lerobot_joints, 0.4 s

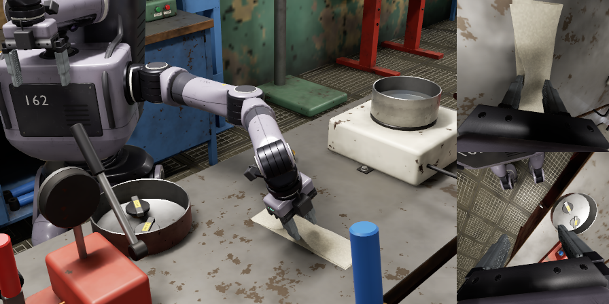R joints 154 -13 -118 55 -17 101 -122, 335 66 325, 0 0 -100, 0 100 0, 94. L joints 92 57 -88 48 69 -106 28, 448 614 36, -28 27 -92, -59 71 39, 40. Torso joints 306. Camera 1384 554 713, -88 -8 -47, -7 100 -4
{"right_j1.pos": 154.2, "right_j2.pos": -12.6, "right_j3.pos": -117.5, "right_j4.pos": 55.4, "right_j5.pos": -17.5, "right_j6.pos": 100.9, "right_j7.pos": -121.6, "right_grip.pos": 100, "left_j1.pos": 91.8, "left_j2.pos": 57.5, "left_j3.pos": -88.4, "left_j4.pos": 48.1, "left_j5.pos": 69.4, "left_j6.pos": -106.5, "left_j7.pos": 27.7, "left_grip.pos": 43, "t1.pos": 306.5}

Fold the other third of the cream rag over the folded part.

{"right_j1.pos": 154.2, "right_j2.pos": -12.5, "right_j3.pos": -117.5, "right_j4.pos": 55.4, "right_j5.pos": -17.5, "right_j6.pos": 100.9, "right_j7.pos": -121.6, "right_grip.pos": 100, "left_j1.pos": 92.4, "left_j2.pos": 55.5, "left_j3.pos": -88.1, "left_j4.pos": 46.4, "left_j5.pos": 69.3, "left_j6.pos": -107.2, "left_j7.pos": 28.0, "left_grip.pos": 42, "t1.pos": 306.5}
